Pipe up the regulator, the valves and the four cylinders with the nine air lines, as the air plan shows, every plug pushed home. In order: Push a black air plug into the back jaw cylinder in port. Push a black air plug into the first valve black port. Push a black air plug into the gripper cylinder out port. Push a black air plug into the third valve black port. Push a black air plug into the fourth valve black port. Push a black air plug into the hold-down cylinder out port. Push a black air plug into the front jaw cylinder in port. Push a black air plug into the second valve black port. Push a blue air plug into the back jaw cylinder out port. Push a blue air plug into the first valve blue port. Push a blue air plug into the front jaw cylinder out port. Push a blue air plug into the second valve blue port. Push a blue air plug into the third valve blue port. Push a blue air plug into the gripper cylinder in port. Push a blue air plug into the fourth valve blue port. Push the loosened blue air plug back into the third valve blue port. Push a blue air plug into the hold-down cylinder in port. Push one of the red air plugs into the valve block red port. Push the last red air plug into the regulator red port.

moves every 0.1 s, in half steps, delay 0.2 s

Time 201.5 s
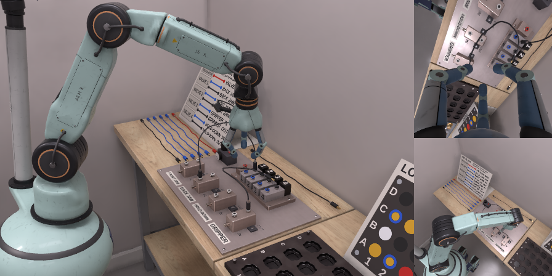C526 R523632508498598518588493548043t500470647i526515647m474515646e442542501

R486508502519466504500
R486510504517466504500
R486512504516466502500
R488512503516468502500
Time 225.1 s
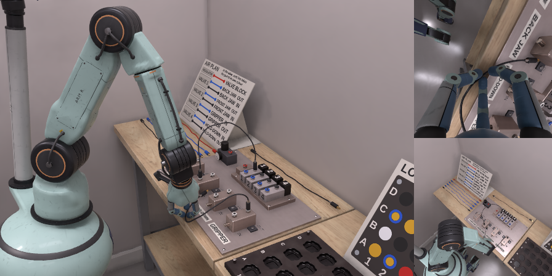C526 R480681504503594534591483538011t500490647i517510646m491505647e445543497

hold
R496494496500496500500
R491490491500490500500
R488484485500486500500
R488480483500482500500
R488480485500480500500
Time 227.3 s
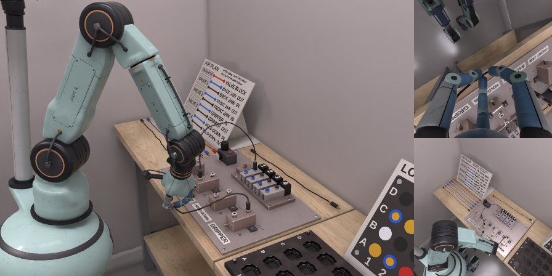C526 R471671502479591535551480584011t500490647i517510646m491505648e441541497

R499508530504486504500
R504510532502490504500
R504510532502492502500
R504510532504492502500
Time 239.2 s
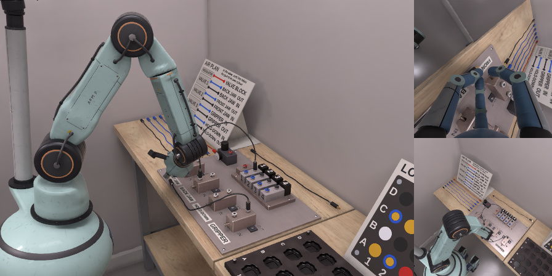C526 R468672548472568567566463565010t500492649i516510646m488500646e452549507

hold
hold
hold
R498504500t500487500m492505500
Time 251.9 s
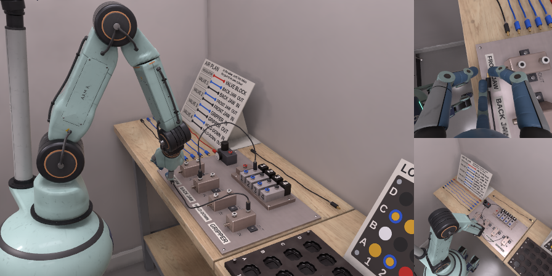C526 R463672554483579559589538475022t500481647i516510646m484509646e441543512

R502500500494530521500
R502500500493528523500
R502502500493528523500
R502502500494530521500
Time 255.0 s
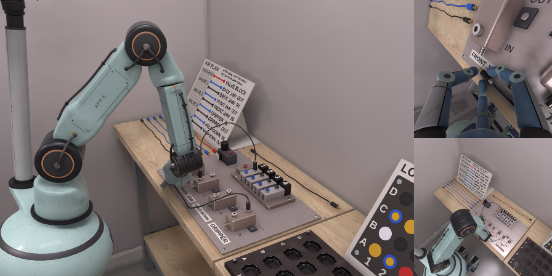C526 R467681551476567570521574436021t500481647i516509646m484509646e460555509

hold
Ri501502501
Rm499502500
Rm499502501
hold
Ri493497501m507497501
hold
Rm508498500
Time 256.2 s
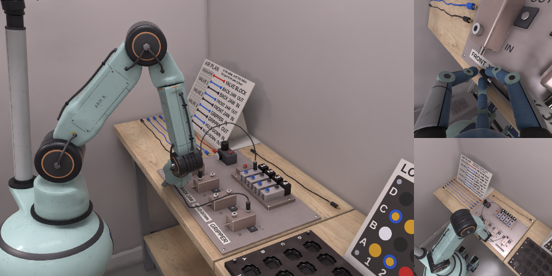C526 R467681551476567570521574436015t500481647i513506648m488506649e460555509

Rm516497492
Rm515499493
hold
Rm500500499
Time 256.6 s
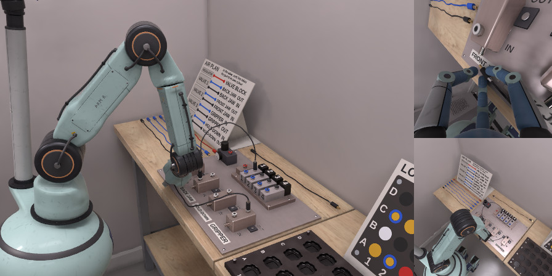C526 R467681551476567570521574436013t500481647i516506649m492504648e460555509

Rm499501498
Rm497502499
Rm499503498
Rm504502497
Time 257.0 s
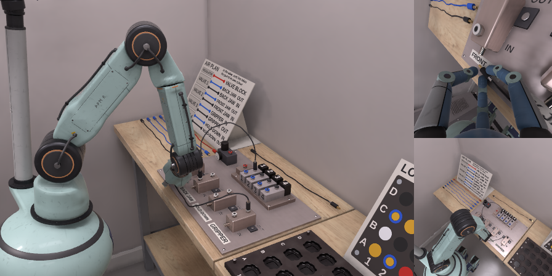C526 R467681551476567570521574436014t500481647i514506648m489504647e460555509

Rm509500496
Rm513500497
hold
R498496500m504498500
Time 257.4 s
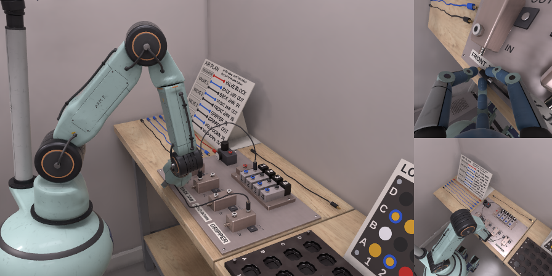C526 R467681551476567570521574436014t500481647i513506648m489506646e460555509

R498490498m505497499
R496484496m506496498
R496480496498500498500m509496497
R493478495494500499500m511497496
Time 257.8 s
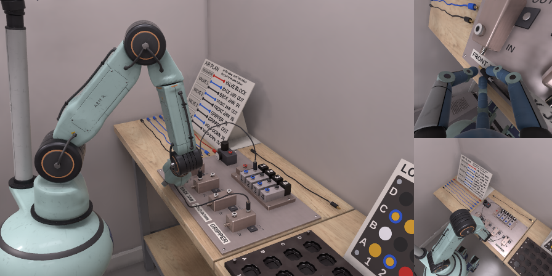C526 R467679551476567570521574436014t500481647i514507649m490504648e458553509

R493478493494498499500m512499494
R495478491494498499500m512502494
R497480490494500497500
R497480490494500497500
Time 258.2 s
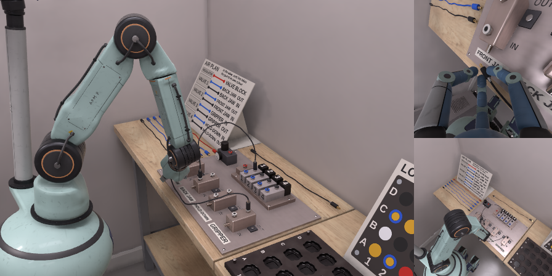C526 R466675549476570567523571434012t500481647i516508649m494501647e451548508

R497480490494498499500
R497484490494498499500
R499488492
R500494496498500500500
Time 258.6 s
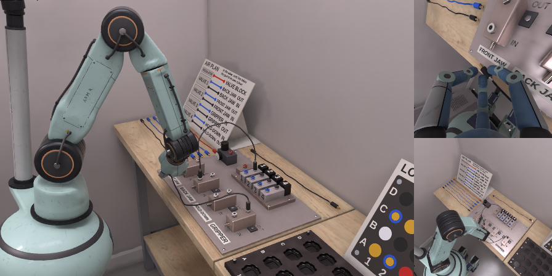C526 R465670547478574564524568431013t500481647i517508650m495502646e445544507

hold
hold
hold
R500506502
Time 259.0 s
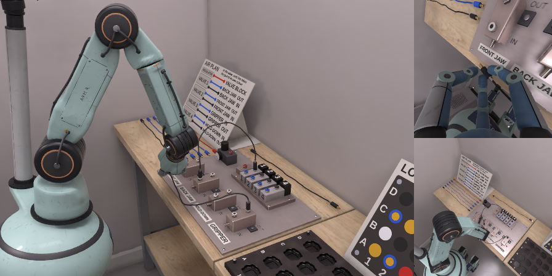C526 R465669546478574563524567430013t500481647i517508650m495502646e444543507

R500512504
R501516508502500500500
R501520508
R503522508502500502500
R503522510
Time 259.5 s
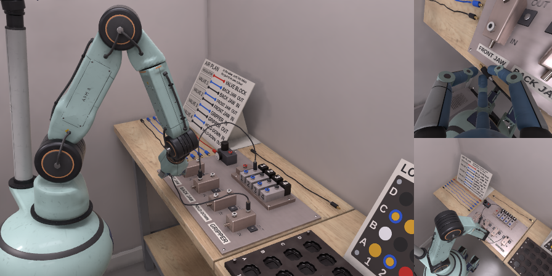C526 R465672548478574563524567430013t500481647i517508650m495502646e447546508

R503522510502500500500
R503520508502500500500
R503516506502502500500
R502512504
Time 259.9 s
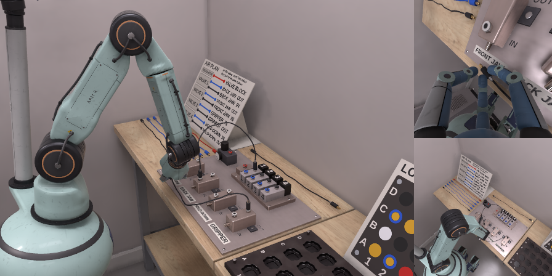C526 R466677550477573565524569431013t500481647i517508650m495502646e453550510

R500506502502500500500
hold
hold
R500500500i493497497m492504502
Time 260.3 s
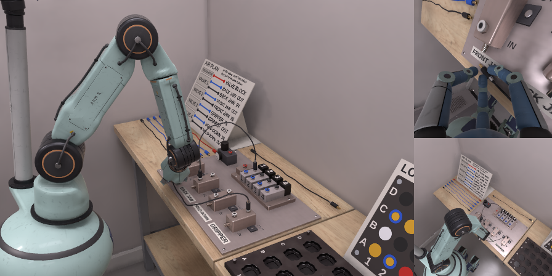C526 R466679550477572565524569432013t500481647i517508650m495502646e455551510

Ri487495496m493504501
Rm493504500
Rm494505500
Ri492497497m497505499
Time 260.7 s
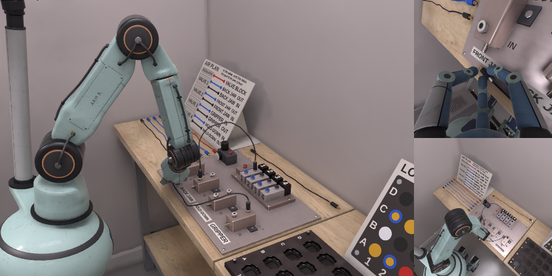C526 R466679550477572566524569432014t500481647i512506648m488505647e455551510

Rm500502500
Rm503499500
Rm504497500
Rm504496500
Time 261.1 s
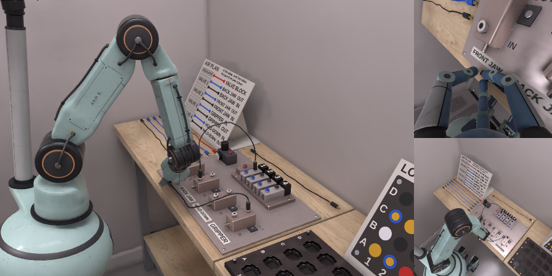C526 R466679550477572566524569432011t500481647i504503645m485510647e455551510

Rm506495500
Rm507494499
Rm507495498
Rm506497497
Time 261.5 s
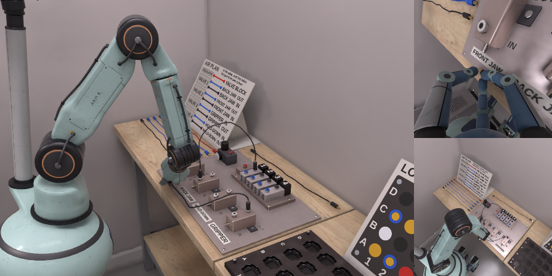C526 R466679550477572566524569432008t500481647i504502645m488506648e455551510

Rm503500498
Rm499502499
Rm498503500
Ri513508502m493505500
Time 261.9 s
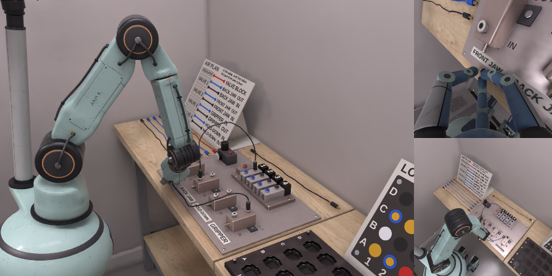C526 R466679550477572566524569432006t500481647i504501645m491504647e455551510

Ri515510502
Ri517511502
Ri513511502
Ri504504501m499501500
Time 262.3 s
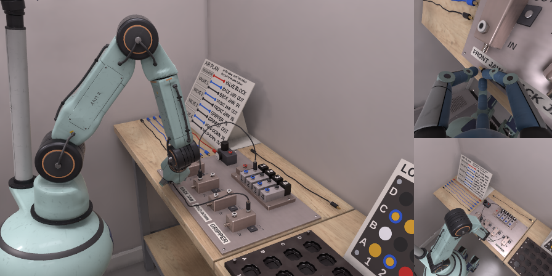C526 R466679550477572566524569432017t500481647i513505646m485508647e455551510

Ri498499500
Ri496497500
hold
hold
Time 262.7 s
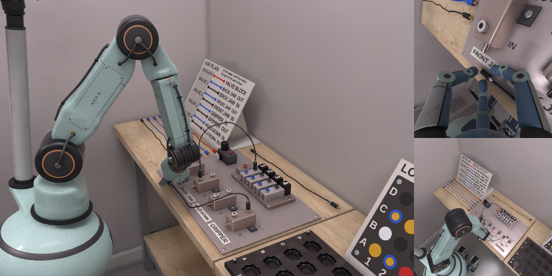C526 R466679550477572566524569432024t500481647i519512647m484509647e455551510

hold
R498500502502498500500
R498500502504498500500
R498500502508496497500
R496502502510494497500
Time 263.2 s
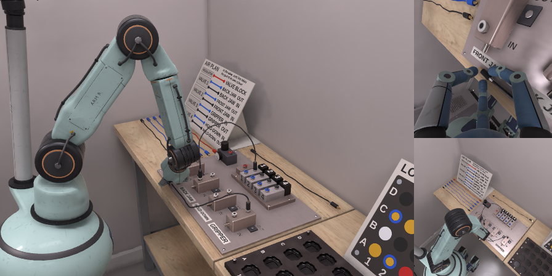C526 R466679551477571566525570433022t500481647i517510647m484509647e455551510

R496506500508496497500
R500506500506498499500
R500506500504498500500
hold
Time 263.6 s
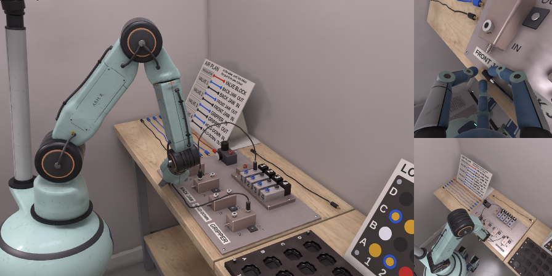C526 R465680551476568570528574438022t500481647i517510647m484509647e458554509

R500502500
hold
hold
hold
hold
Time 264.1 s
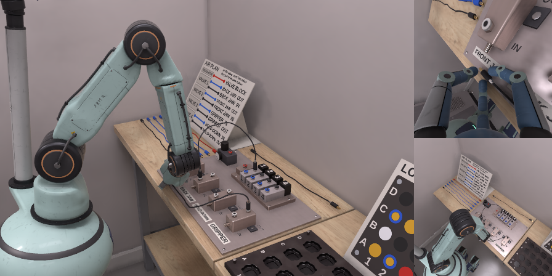C526 R465680551476567570528574439022t500481647i517510647m484509647e459554509

Ri493496501m507496501
hold
Ri493496500m507496500
Ri492495498m508496498
Ri489495497m512495496
Ri489495496m513496495
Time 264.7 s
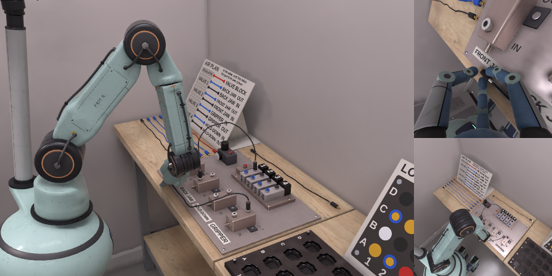C526 R465680551476567570528574439014t500481647i512506649m488505648e459554509

Rm515496494
Rm518497491
Rm518500491
Rm518502492
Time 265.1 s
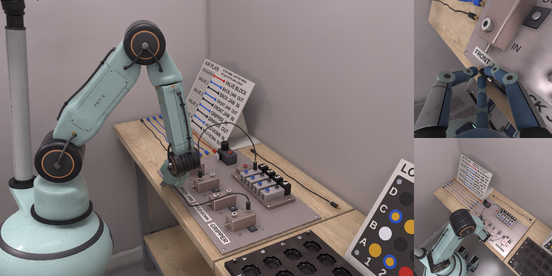C526 R465680551476567570528574439012t500481647i513503649m491502648e459554509

hold
hold
hold
hold
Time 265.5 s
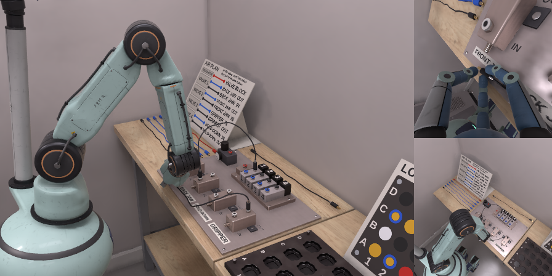C526 R465680551476567570528574439012t500481647i516505650m494504647e459554509

R502500502500502502500
R502500504500506502500
R505500506500508504500
R505500506500510504500
R507500505500512504500
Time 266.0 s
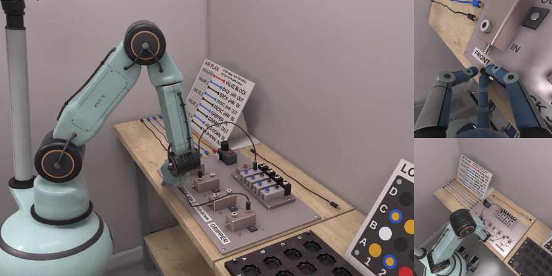C526 R466680552477567571525575438012t500481647i516505650m494504647e459554510

R505498506498512504500
R504500504498510504500
R502500504500506504500
R502500502
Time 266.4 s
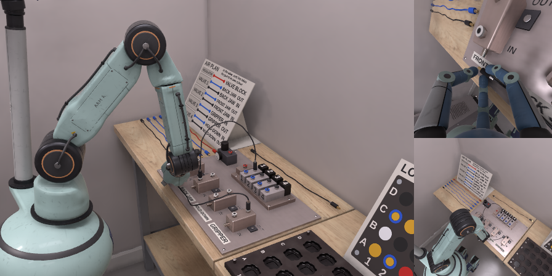C526 R467680553480566572518575436012t500481647i516505650m494504647e459554510

hold
hold
hold
Ri493498497m499500500
Ri499500500m501500500
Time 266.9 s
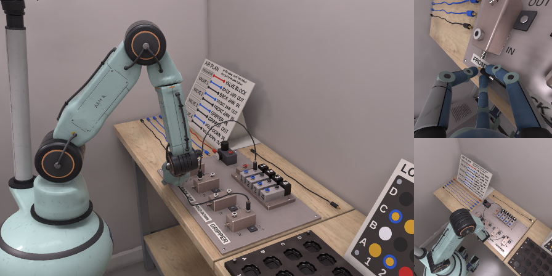C526 R467680553481566573516575436012t500481647i516505650m494504647e459555510

Rt500498500i502501500m498501500
Rt500495500i504502500m498503499
Ri508506498m491506499
Rt500499500i503505497m491506499
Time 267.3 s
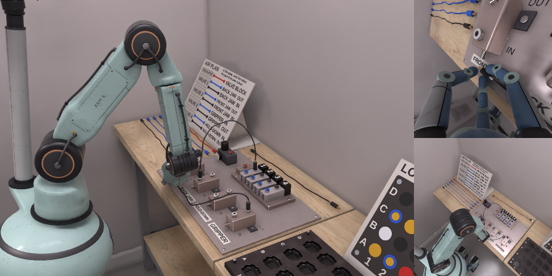C526 R467680553481566573516575436017t500479647i518506651m492505647e459555510

Rt500504500i500504497m493504500
Ri496502498m497501500
hold
Ri497500499
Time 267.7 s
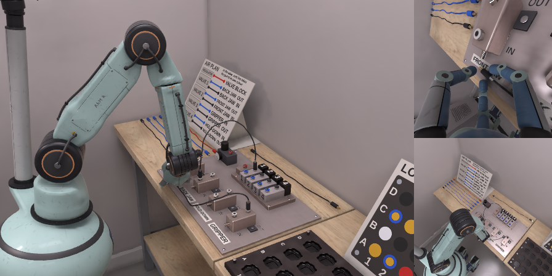C526 R467680553481566573516575436024t500480647i520510647m484510646e459555510

hold
R500498500i499499500
R500498502500498500500
R502498502502494500500
